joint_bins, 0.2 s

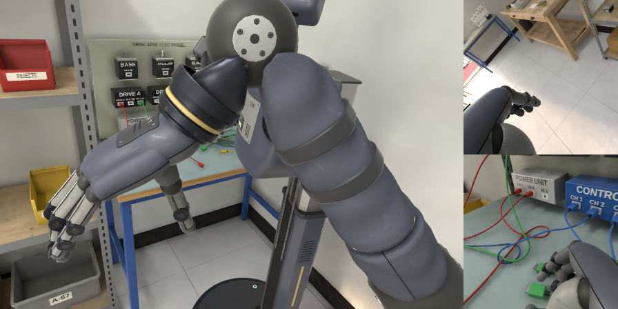R joints -51 9 72 98 101 -66 -19, 113 -557 59, 48 47 -74, 70 -71 0, 19, tips 15 23 124, 15 71 125, 6 44 74, -10 40 66, -22 39 60. L joints 4 83 44 112 88 -102 17, 389 470 441, 0 0 -100, -100 0 0, 96, tips 15 12 123, 21 -106 124, 4 -106 125, -13 -107 122, -28 -104 102. Torso joints 755. Base. Camera 360 731 666, -24 -86 -46, -97 22 9

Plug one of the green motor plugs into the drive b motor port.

134 132 122 122 123 132 127 52 128 128 128 128 128 128 128 128 128 128 128 128 128 128 128 128 129 128 128 128 129 128 255 128 128 128 128 128 128 128 128 128 128 128 128 128 128 128 128 128 128 128
